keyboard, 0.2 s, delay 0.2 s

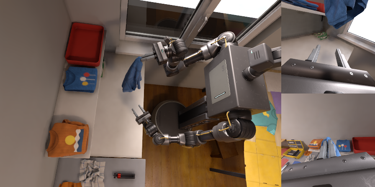R 116 731 457, -94 18 -29, -29 0 96, 4. L 141 1204 308, -53 17 83, 84 0 54, 50. Base. Camera 1434, 13 93 33, 99 -14 0

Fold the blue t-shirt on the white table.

R> z2 L> a1 r6 w3 e1 z26
